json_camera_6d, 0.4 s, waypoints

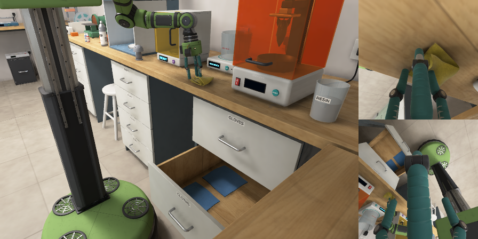R -126 -312 429, 1 88 47, -78 30 -54, 102. L 73 -200 1046, 15 92 36, 96 -22 17, 43. Camera 1196, -1 -88 -47
{"right": {"position": [-0.126, -0.312, 0.429], "rotation": [0.621, 0.359, -0.697, -0.784, 0.298, -0.544], "gripper": 0.102}, "left": {"position": [0.073, -0.200, 1.046], "rotation": [-0.231, -0.321, 0.918, 0.962, -0.218, 0.166], "gripper": 0.043}}

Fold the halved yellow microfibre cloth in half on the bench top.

{"right": {"position": [-0.125, -0.312, 0.429], "rotation": [0.621, 0.360, -0.697, -0.784, 0.298, -0.545], "gripper": 0.102}, "left": {"position": [0.066, -0.206, 1.054], "rotation": [-0.241, -0.460, 0.855, 0.971, -0.110, 0.214], "gripper": 0.056}}
